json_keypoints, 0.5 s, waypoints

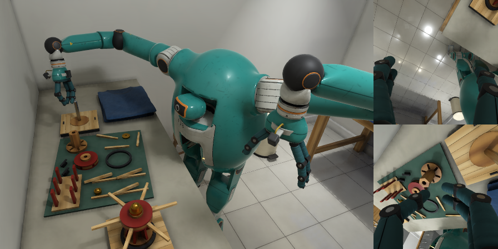R 355 -542 203, 14 30 -94, -83 -49 -28, 19, tips 0 -18 145, 12 18 146, -12 18 146. L 271 368 367, 0 0 -100, 0 -100 0, 126, tips 0 75 145, 12 -74 147, -12 -74 147. Base. Camera 769 502 792, -63 -53 -57, -66 75 4
{"right": {"points": [338.0, -577.2, 316.4, 370.8, -532.1, 208.4, 338.6, -551.1, 197.7], "thumb": [0.0, -18.1, 144.9], "index": [11.5, 17.6, 146.4], "middle": [-11.5, 18.2, 146.4]}, "left": {"points": [271.1, 367.6, 486.7, 271.3, 294.6, 366.7, 271.1, 440.7, 366.8], "thumb": [0.0, 75.2, 145.4], "index": [11.5, -74.0, 146.6], "middle": [-11.5, -74.0, 146.6]}, "base": [0.0, 0.0, 0.000]}

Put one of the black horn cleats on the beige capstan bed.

{"right": {"points": [408.2, -485.4, 319.4, 422.0, -454.5, 203.2, 415.3, -484.5, 198.6], "thumb": [0.0, -11.8, 143.3], "index": [11.5, 12.2, 144.9], "middle": [-11.5, 12.1, 145.0]}, "left": {"points": [271.1, 368.2, 486.7, 271.4, 295.0, 366.7, 271.2, 441.1, 366.6]}, "base": [0.0, 0.1, 0.000]}
